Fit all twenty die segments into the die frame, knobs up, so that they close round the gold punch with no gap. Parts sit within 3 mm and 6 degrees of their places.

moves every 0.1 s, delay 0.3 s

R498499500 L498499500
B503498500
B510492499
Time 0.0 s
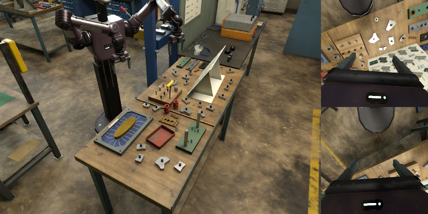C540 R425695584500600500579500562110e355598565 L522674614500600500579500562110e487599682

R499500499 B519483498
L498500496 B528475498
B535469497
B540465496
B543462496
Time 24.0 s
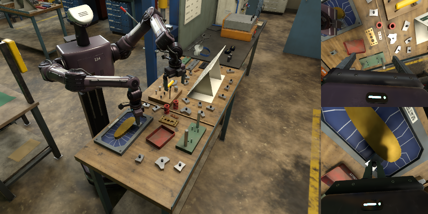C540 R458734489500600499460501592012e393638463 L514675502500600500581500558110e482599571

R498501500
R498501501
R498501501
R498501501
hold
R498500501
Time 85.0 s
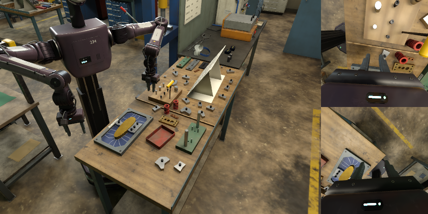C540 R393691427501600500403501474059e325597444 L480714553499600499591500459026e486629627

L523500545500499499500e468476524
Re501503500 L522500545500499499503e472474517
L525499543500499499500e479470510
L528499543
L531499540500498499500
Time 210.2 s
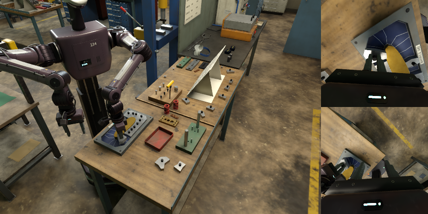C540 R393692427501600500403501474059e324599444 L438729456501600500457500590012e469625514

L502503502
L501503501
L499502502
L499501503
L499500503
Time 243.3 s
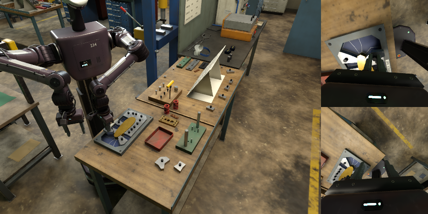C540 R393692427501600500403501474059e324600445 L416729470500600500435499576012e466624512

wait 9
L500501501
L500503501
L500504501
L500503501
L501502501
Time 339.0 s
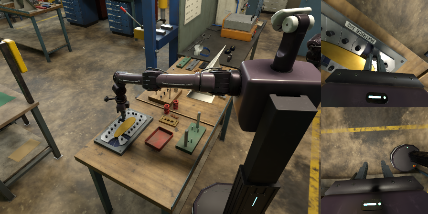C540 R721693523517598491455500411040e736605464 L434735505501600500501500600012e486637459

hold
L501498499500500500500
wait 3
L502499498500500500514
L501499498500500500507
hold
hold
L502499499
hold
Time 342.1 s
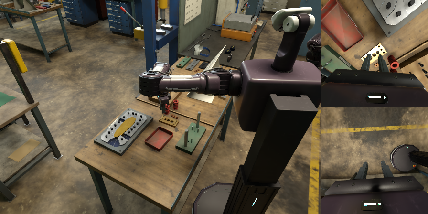C540 R721693523517598491455500411040e736604464 L502718500500600500468500595022e486624432

L551499513499492500507
L550499515500493500500
L549500517500493500500
L548501518500493499500e514517556
L548501518500493500500e519509556
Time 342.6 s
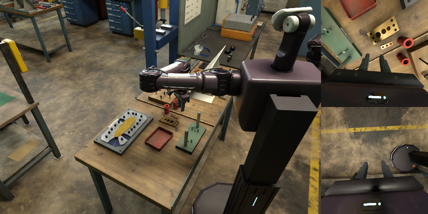C540 R721693523517598491455500411040e736604464 L531718505500600500455500589029e485632454

L547500519500492500500e525502556
L547502518500492499506e529496554
L547502519500493500500e534490551
L547499520500493500500e539485548
Re498499502 L546501521500493500500e542480543
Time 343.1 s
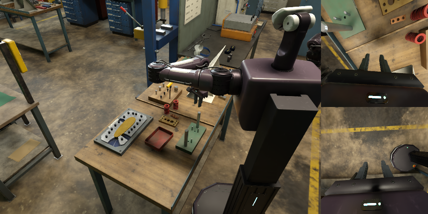C540 R721693523517598491455500411040e736605464 L558718516501600500443501582029e497635484

L542505523501493500497e544479538
L538504528501493500500e545482531
L537503533500492499500
L534505537500492499500
L530505540501493500500e542504518
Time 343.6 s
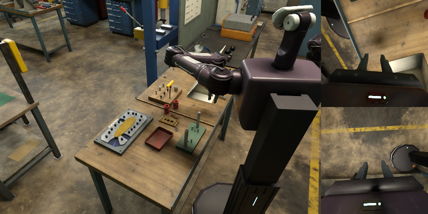C540 R721694523517598491455500411040e736605464 L582720529500600500432500574035e520625507

Re497497503 L525505540501493500500
L523503541500493499500
L522508540500493499500
L520517537501494500500
L513523526501496500500
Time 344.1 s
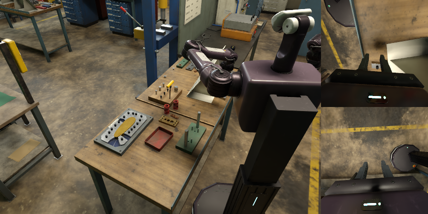C540 R722693523517598492455500411040e736604464 L600723552500600500422500563032e543627517

L504527511
L498524501
L496517498
L497509498
L499503498
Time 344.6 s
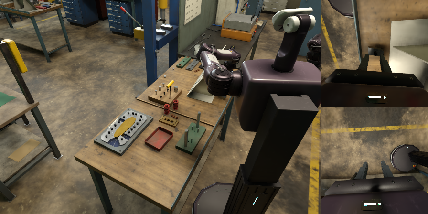C540 R722694523517598491455500411040e736604464 L608734566500600499418500557032e557636519

hold
hold
hold
hold
hold
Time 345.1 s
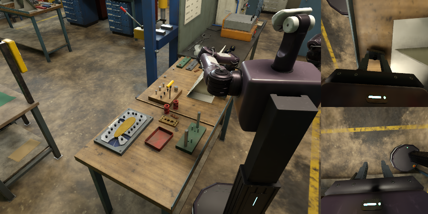C540 R722693523517598491455500411040e736605464 L607738566500600500418500557032e558637519

L496500498
hold
hold
hold
hold
hold
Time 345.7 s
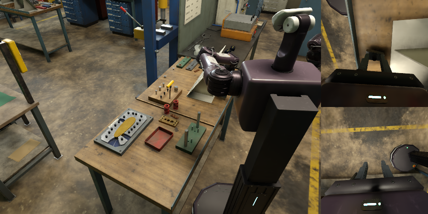C540 R722693523517598491455500411040e736605464 L606738565500600500418500557032e557637519

hold
hold
L498499499500500500468
hold
hold
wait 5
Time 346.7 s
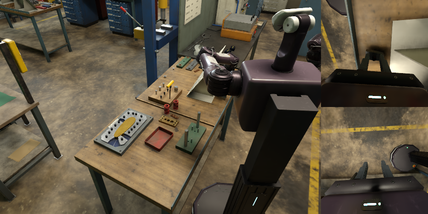C540 R721693523517598491455500411040e736605464 L606738566500600500418500557015e557637519

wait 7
L499490499
L498480497
L493470489e485481500
L488467477
L481476466
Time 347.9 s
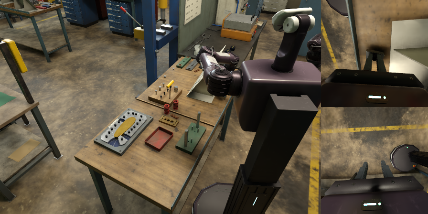C540 R722694523517598491455500411040e736605464 L606734565500600500418500557012e555635519

L477489458
L474496453499499500500
L474495453e463496487
Re499496505 L473495455
L471496457
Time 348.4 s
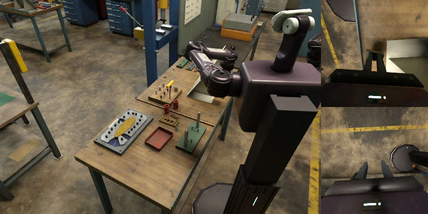C540 R721693523517598491455500411040e736605463 L596724547500600500417500556012e535629514

L467497462
L462497468500499500500
L459496475
L456497478
L454496480
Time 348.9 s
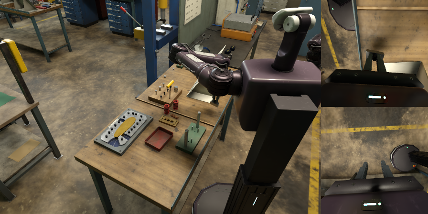C540 R722694523517598491455500411040e736604464 L579722525500600500417500555012e514627503

L453495480
L453495480
L454495480
L456496479500499500500
L456497478
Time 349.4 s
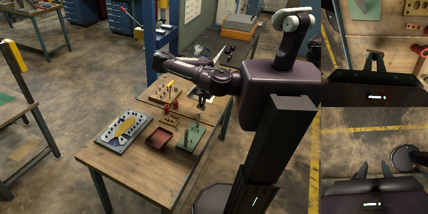C540 R721693523517598491455500411040e736604464 L554721514500600500417500555012e493628479

L454498478
L452498479
L453496480
L454495482
L455499481e504493462
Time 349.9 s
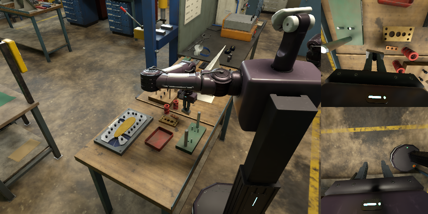C540 R721693523517598491455500411040e736604464 L528720502501600500416501555012e485633445

L455502479500499501500e505482467
L454501478e507477472
Re499502501 L454499479500499500500e507474477
L455498478e508473483
L456498477
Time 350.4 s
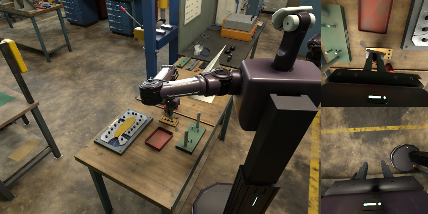C540 R721693523517598491455500411040e736603465 L502719491500600500416500554012e488628423

L455498479
L454501478
L454500479
L454499480500499501500
L454499478
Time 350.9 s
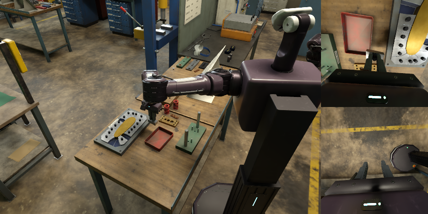C540 R721693523517598491455500411040e736604464 L477720479501600500415501553012e492619414

L455500476
L456500477e497502506
L459502480
L470509485
L483516490
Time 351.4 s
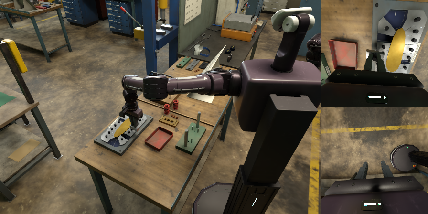C540 R721693523517598491455500411040e736604464 L451720467501600500415501553012e491617415

L494515496
L500510499500499501500
L502504499
hold
hold
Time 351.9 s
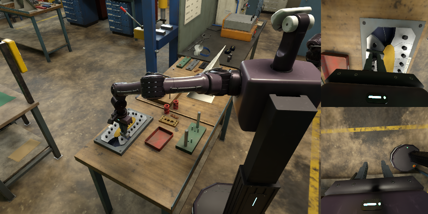C540 R721693523517598491455500411040e736604464 L442728463500600500415500552012e489620420

hold
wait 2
L502499500
L503499500
L503498500
hold
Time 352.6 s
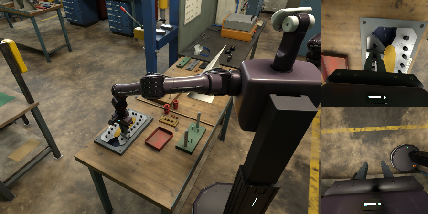C540 R721693523517598491455500411040e736604464 L442728463500600500415500552012e489620420

hold
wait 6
L501499499
L502500499
L502501499
L502501498
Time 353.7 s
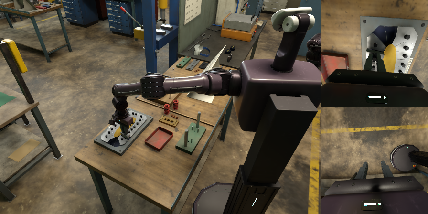C540 R721693523517598491455500411040e736604464 L442728463500600500415500552012e489620420

L502501498
hold
hold
hold
hold
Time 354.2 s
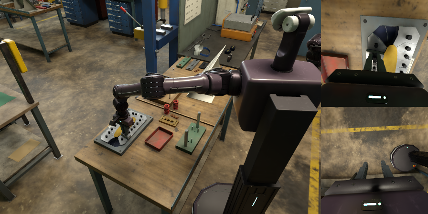C540 R721693523517598491455500411040e736604464 L443730463500600500415500552012e489620420

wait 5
L501498500500501500500
hold
L500498501
hold
L501500500
L501501499
L501501499
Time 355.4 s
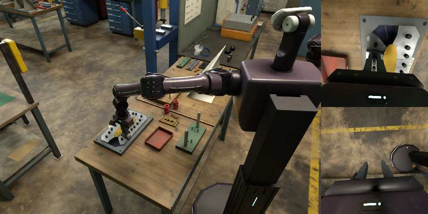C540 R721693523517598491455500411040e736604464 L443730464500600500415500553012e489620420

L501501499
L501501499
L501500499
hold
hold
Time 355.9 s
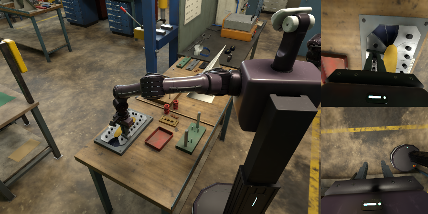C540 R721693523517598491455500411040e736604464 L443731464500600500415500553012e489621421

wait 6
L500499499
L500499499501499500500
hold
L501500499500500500500
L501501499
L501501499
L501501499
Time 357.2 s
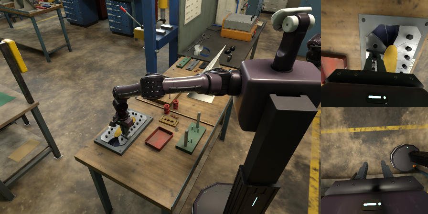C540 R721693523517598491455500411040e736604464 L442732464500600500415500552012e489621421

L501502499
L501502499
L501502499
L501501499
L501501499
